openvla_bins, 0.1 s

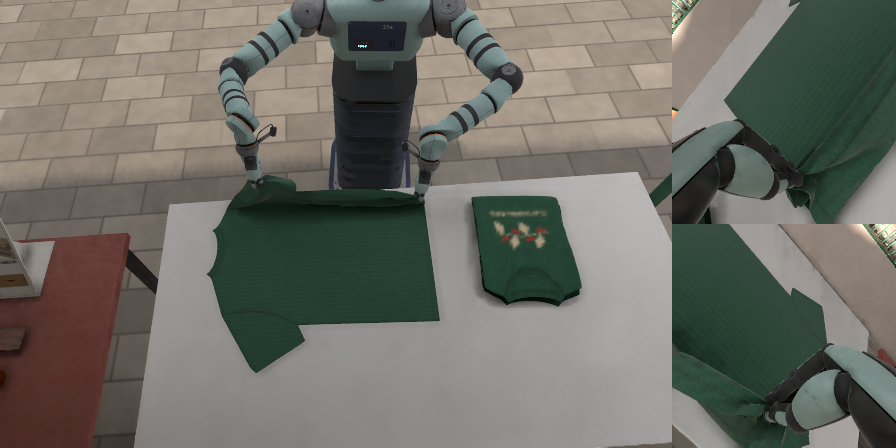R -230 -127 1371, 4 33 94, 6 94 -33, 0, tips 12 30 105, 18 40 105, 3 41 105. L 258 -94 1439, 3 34 94, 14 -93 33, 0, tips 11 -40 103, 17 -36 103, 2 -46 107. Base. Camera 1284, -4 -50 -87

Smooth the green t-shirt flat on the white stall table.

128 129 127 128 128 128 0 128 128 128 128 128 128 128 128 128 128 128 128 128 128 127 0 128 128 128 128 128 128 128 128 128 128 128 128
